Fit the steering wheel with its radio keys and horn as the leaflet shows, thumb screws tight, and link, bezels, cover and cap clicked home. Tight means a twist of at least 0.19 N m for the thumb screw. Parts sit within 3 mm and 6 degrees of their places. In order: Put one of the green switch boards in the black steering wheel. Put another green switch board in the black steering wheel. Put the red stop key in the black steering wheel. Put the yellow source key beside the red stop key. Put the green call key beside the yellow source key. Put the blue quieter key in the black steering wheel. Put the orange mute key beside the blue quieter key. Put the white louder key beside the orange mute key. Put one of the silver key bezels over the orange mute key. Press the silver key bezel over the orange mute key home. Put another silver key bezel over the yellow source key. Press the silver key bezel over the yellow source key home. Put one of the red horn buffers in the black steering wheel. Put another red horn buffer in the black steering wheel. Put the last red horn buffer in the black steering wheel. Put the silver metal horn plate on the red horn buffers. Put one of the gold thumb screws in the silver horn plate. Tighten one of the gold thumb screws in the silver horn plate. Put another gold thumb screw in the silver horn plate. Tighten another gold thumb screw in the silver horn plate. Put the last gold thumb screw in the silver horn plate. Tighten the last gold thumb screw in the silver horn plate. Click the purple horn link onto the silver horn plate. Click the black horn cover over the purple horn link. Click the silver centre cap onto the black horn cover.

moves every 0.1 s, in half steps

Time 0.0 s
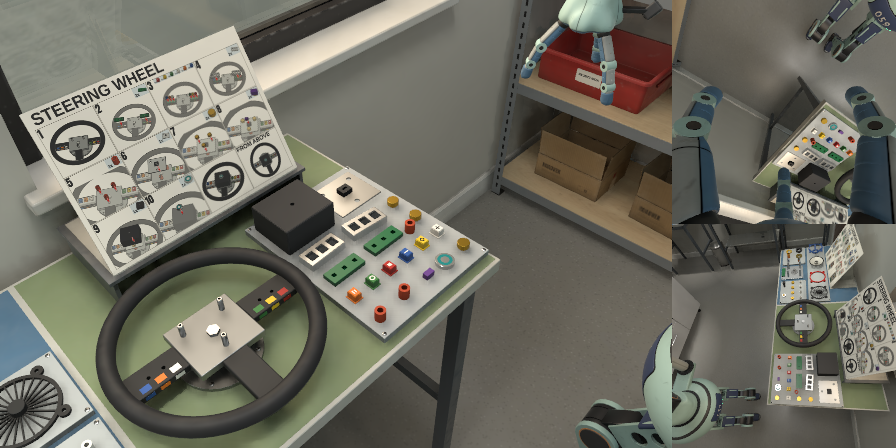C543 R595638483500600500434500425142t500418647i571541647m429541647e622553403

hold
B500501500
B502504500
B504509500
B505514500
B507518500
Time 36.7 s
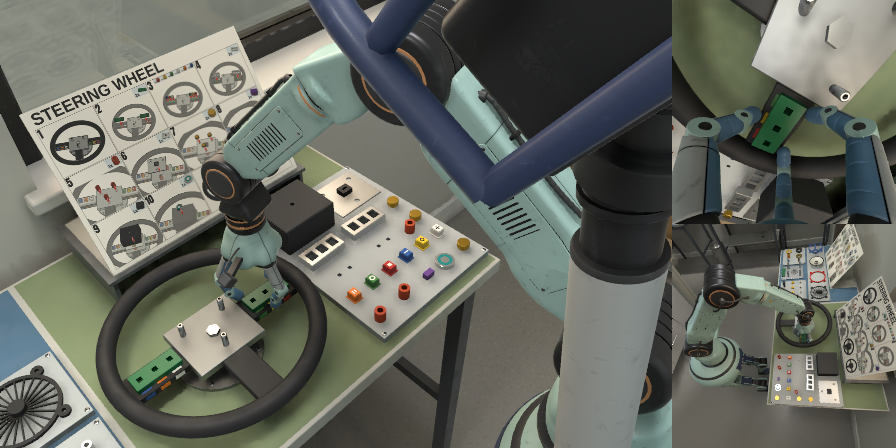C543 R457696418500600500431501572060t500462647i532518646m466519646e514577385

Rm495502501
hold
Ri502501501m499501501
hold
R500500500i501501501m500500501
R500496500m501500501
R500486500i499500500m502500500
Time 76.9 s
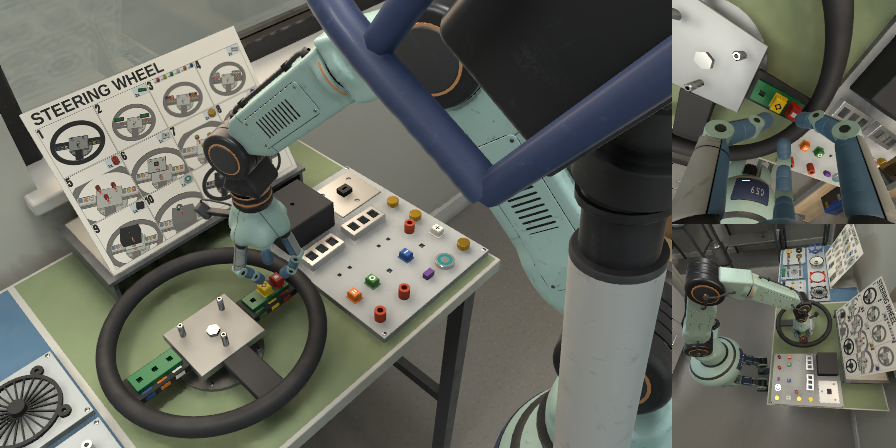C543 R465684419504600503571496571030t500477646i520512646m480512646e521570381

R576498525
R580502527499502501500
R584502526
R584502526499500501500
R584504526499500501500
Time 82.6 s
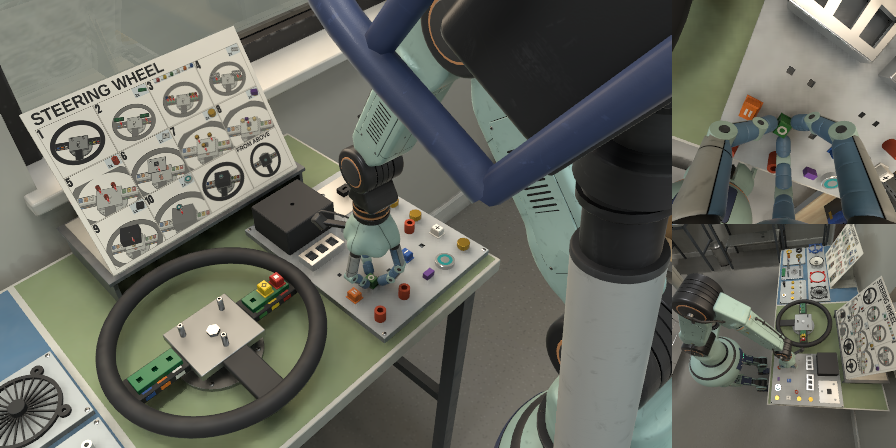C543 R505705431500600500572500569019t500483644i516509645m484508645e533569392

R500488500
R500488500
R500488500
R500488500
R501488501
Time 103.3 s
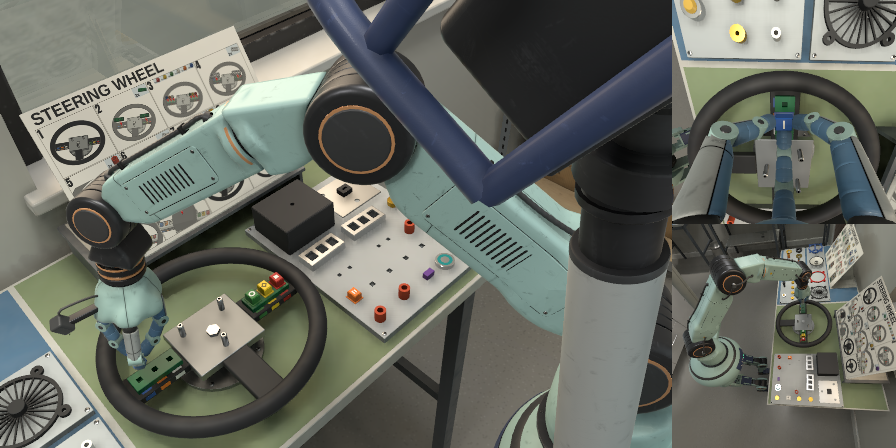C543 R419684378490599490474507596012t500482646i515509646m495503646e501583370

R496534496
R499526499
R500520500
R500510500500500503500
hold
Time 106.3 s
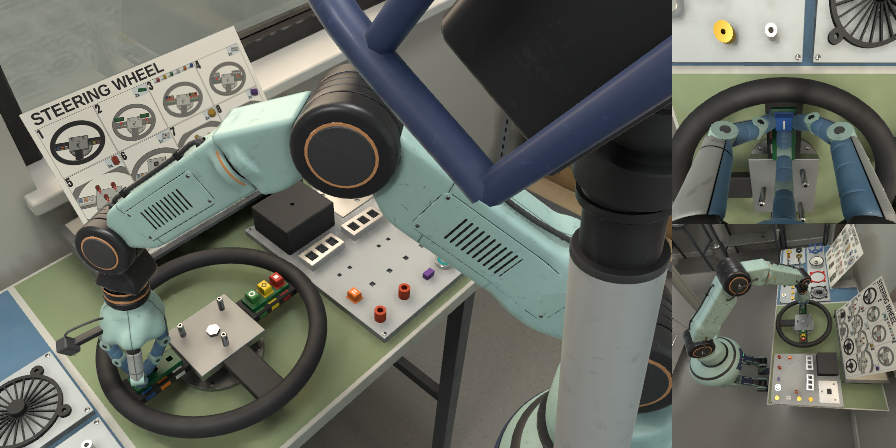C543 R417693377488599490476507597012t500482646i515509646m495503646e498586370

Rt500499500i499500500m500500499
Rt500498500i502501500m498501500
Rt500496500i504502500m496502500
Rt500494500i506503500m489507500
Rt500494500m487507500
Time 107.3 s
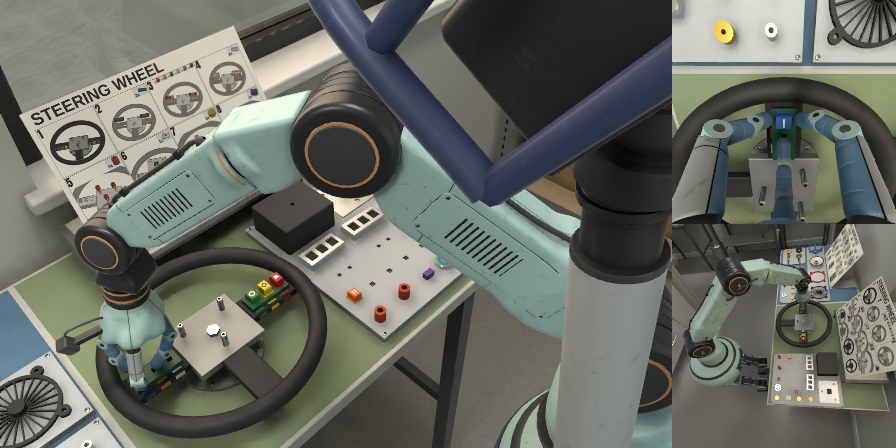C543 R417692377488599490476507597031t500476646i520512646m480511647e498586370

R500494500
hold
hold
hold
R500496500
R500490500
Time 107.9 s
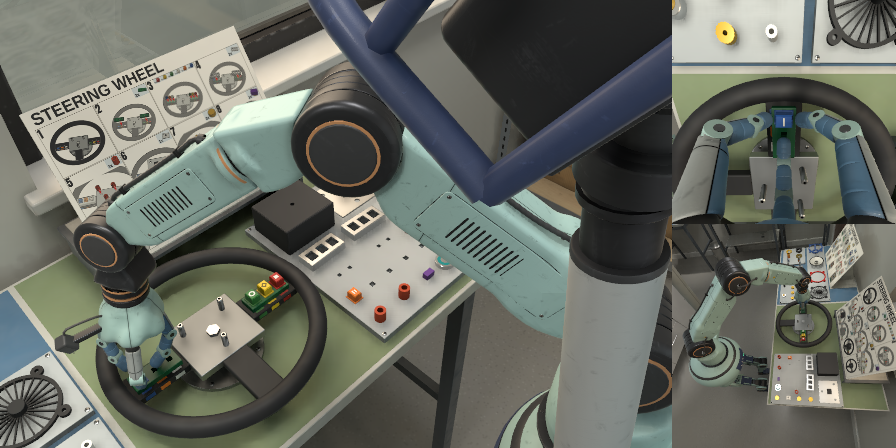C543 R417691377488599490476507597031t500476646i520512646m480511647e499586370

R500480500
R500470500
R506460503
R515460508m499501500
R535470520500500497500
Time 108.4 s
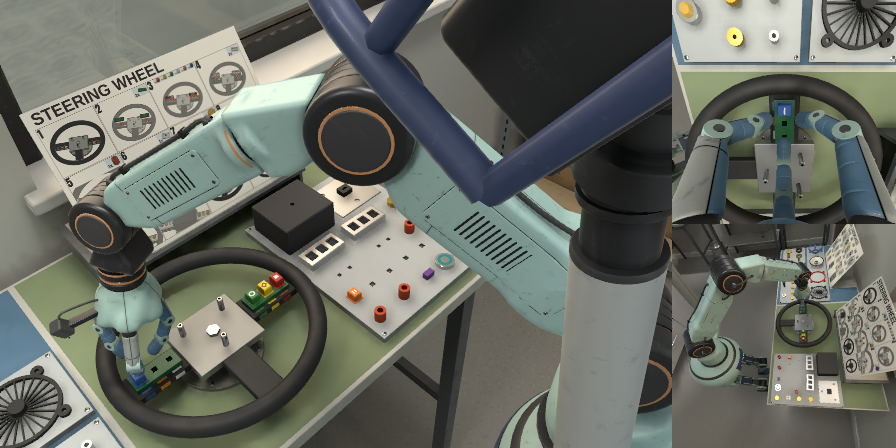C543 R419683378488599490476507597031t500476646i520512646m480511647e502581369

R555484533502500496500
R568494541504500496500
R573500544504500496500
R573502544
R573502544502500496500
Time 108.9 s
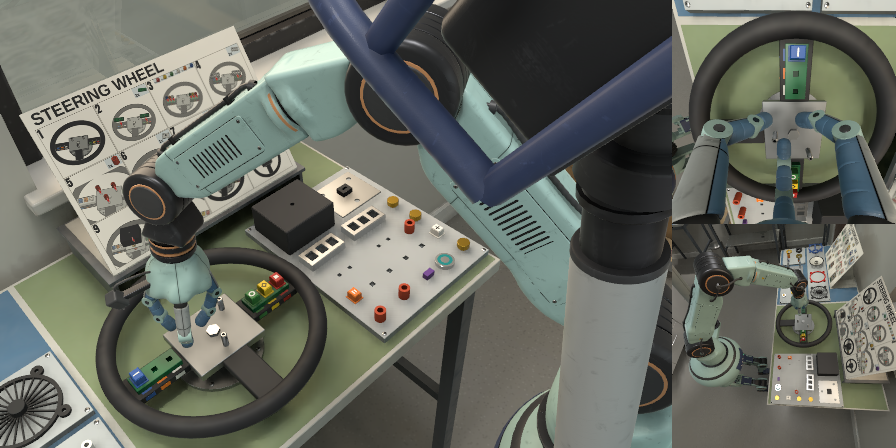C543 R435681387491599492476505597032t500476646i520512646m479512647e513573373

R572500542503500494500
R575502542503500494500
R576502544503500494500
R573500544504500496500
R573500544504500496500
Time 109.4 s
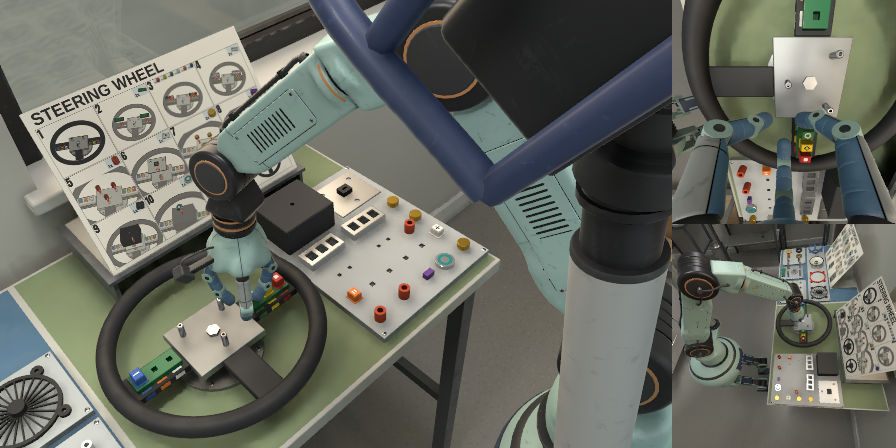C543 R455681399494600495476504597032t500476646i520512646m479512647e524566375

R575502542503500494500
R575502542503500494500
R573500544
R575500542504500496500
R572500542504500496500
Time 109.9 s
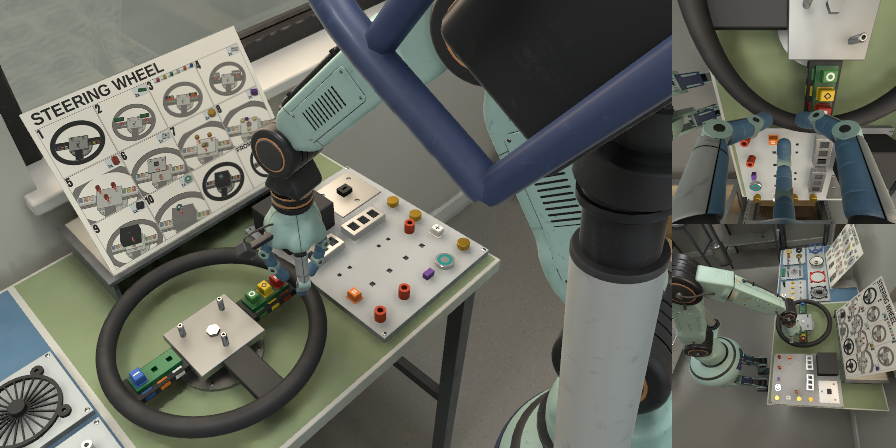C543 R477682412497600498476501597032t500476646i520512646m479512647e533562376

R572504542503500494500
R571510541503500494500
R558526533
R544544527
R528556518
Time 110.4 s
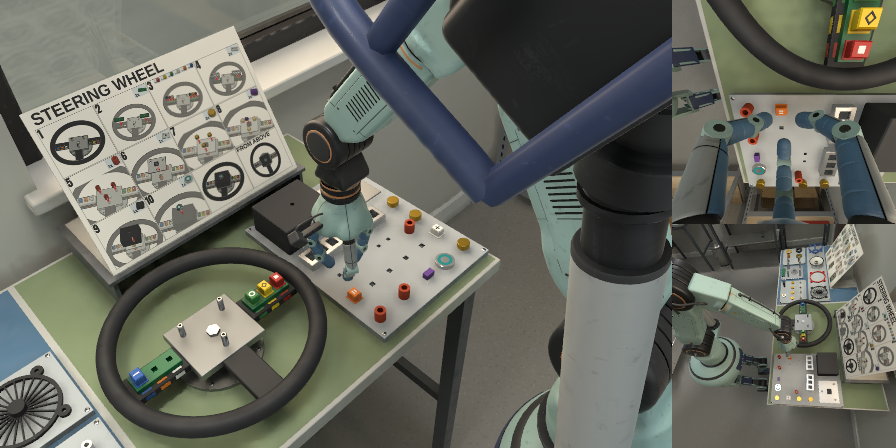C543 R494687422499600499476500597032t500476646i520512646m479512647e537562380

R518558511501500499500
R513550505
R510540505
R506528503
R504518502
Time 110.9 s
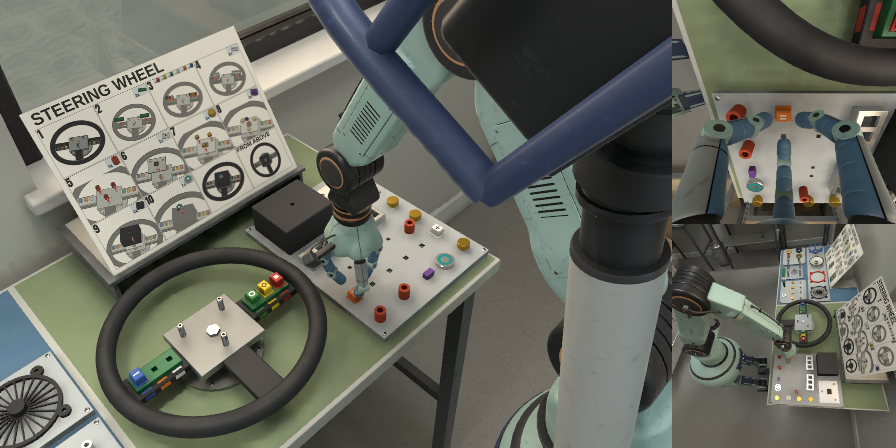C543 R497699424500600500476500597032t500476646i520512646m479512647e532566387

hold
hold
hold
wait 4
R500504500
R500508500
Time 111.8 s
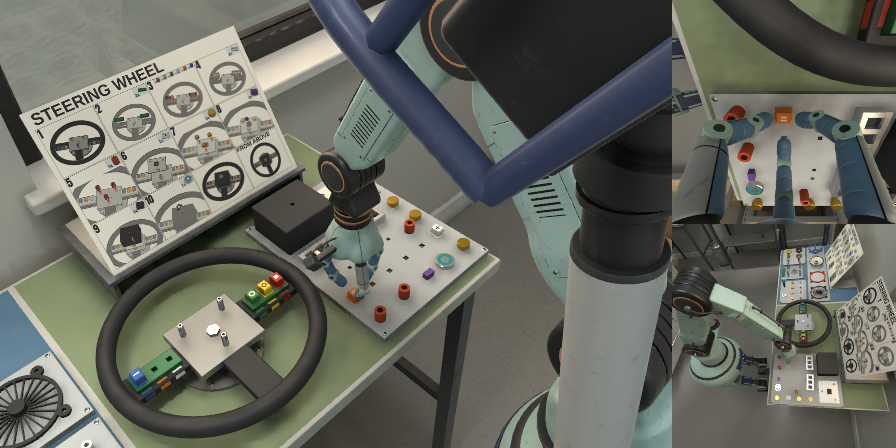C543 R498701424500600500476500597032t500476646i520512646m479512647e532567387

R500510500
R499512499
R499514499
R499512501
R500510503
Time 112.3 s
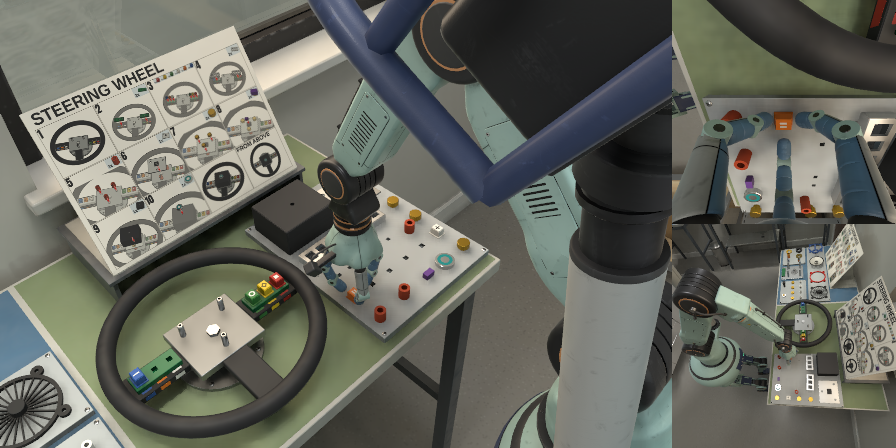C543 R497704424500600500476500597032t500476646i520512646m479512647e530569389

R500508500
R500506500
R500504500
hold
R500502500
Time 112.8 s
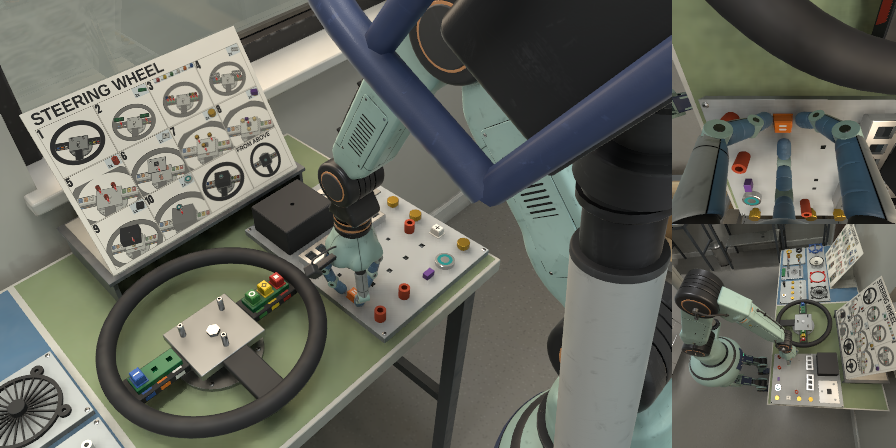C543 R497705424500600500476500597032t500476646i520512646m479512647e529569390

hold
hold
Rt500504501i496498500m505497500
hold
Rt500504500i496498500
Rt500506500i496497500m505497500
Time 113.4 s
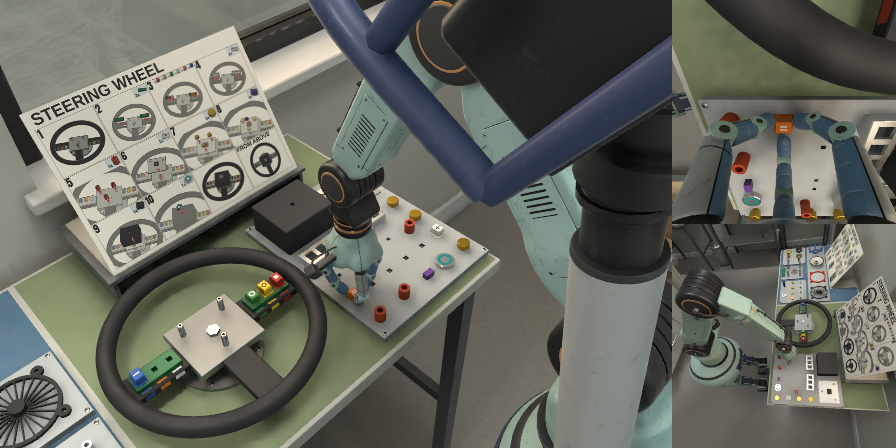C543 R497705424500600500476500597024t500480647i517510646m483510647e529569390

Rt500501500i496497500m505497500
Ri500499500m505497500
Ri501500500m505497500
Rm505497499
Rm505497499
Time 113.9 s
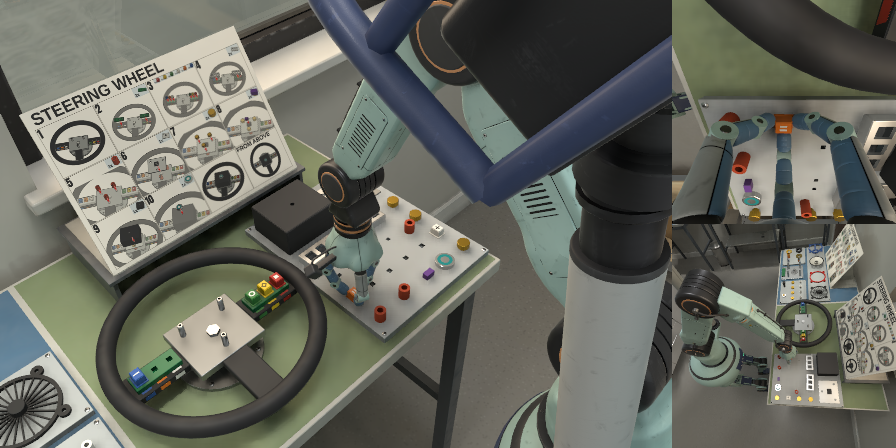C543 R497705424500600500476500597019t500480647i517510647m489506647e529569390

Rm505497499
Rt500505498i495497498m503498498
Rt500506498i494497498
hold
Ri496497498m503498498
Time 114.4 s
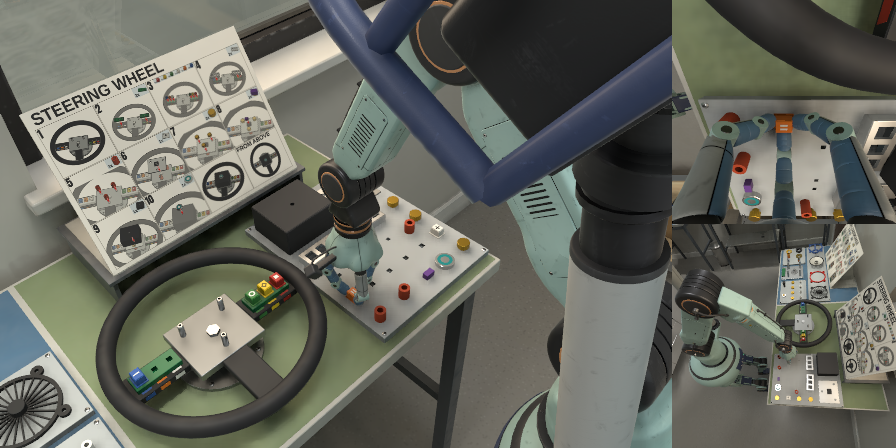C543 R497705424500600500476500597015t500481647i515510647m492505646e529569390

Rt500505498i495496497m504497498
Ri495495497
hold
hold
hold
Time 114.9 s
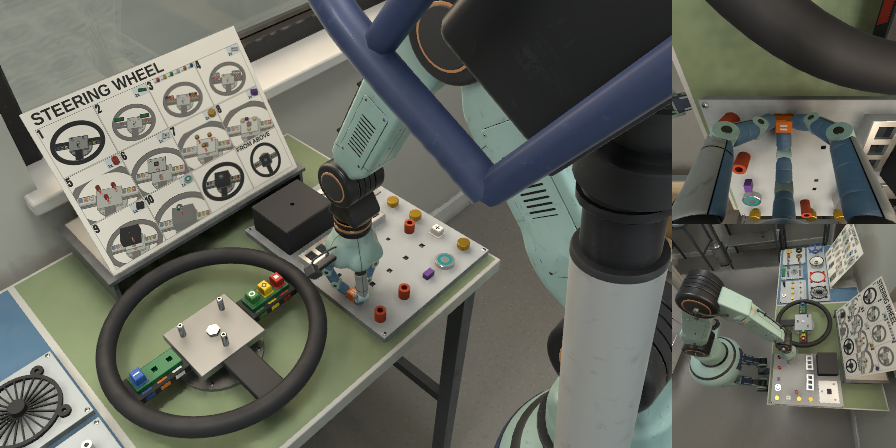C543 R497705424500600500476500597015t500481647i515509647m492505646e529569390

R500496500
R500494500
R500490500
R500488500
R500486500
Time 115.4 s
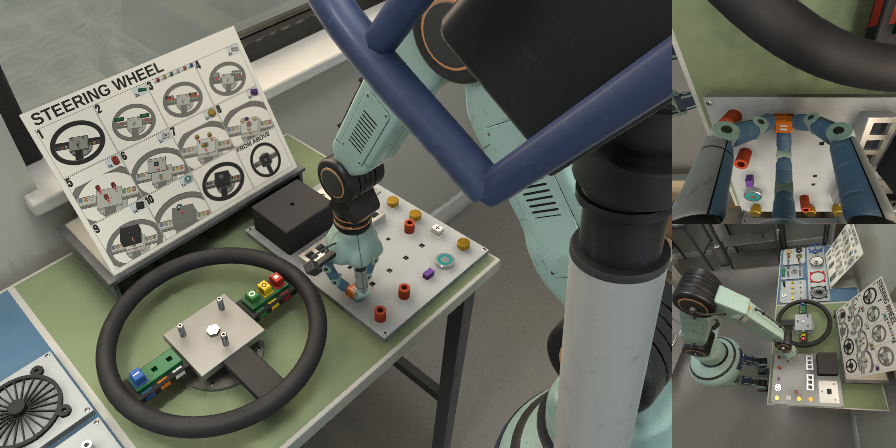C543 R497703424500600500476500597014t500481647i515509647m492505646e530568389

R500486500
R500488500
R500490500
R500494500t500506497i496494497m503497498
hold
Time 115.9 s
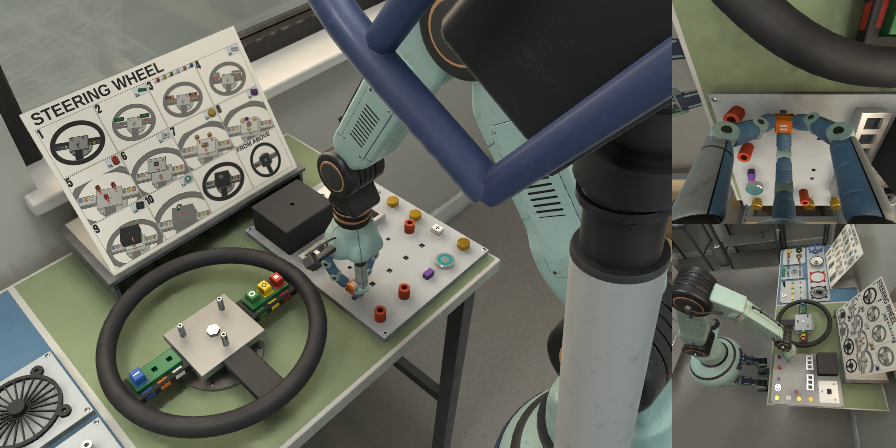C543 R497701424500600500476500597014t500481647i516509647m492505646e532567387

hold
hold
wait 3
R500494500
R499486499
R497478497
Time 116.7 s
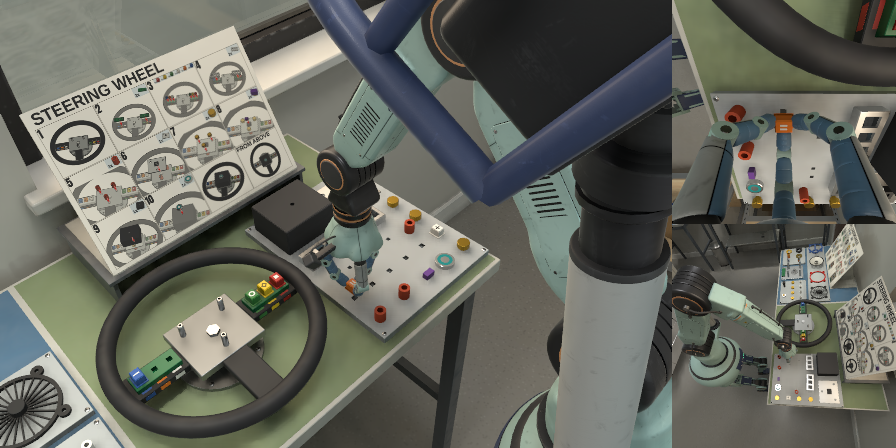C543 R497699424500600500476500597014t500481647i516509646m492504646e532566386

R496470498
R494458497
R493448496
R492442494
R483440491
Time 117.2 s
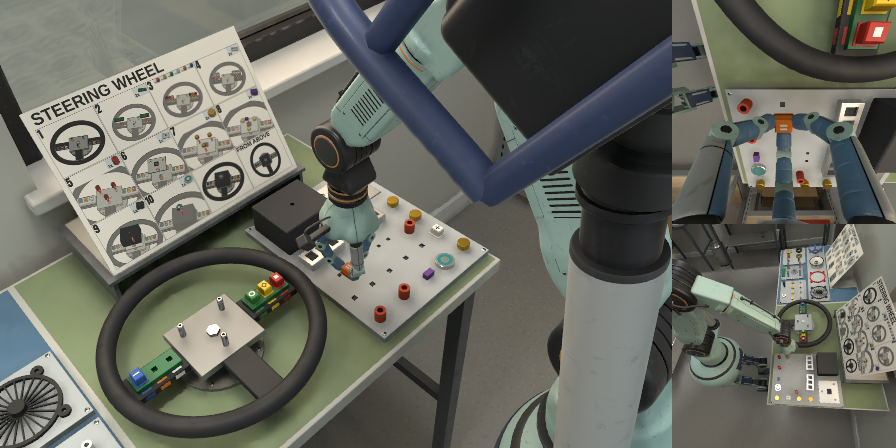C543 R496687423500600500476500597014t500481647i516509646m492504646e537561380

R464454482
R443470471
R429488462499500501500
R425498458m502497499
R422500455t500507497i495494497m502496498
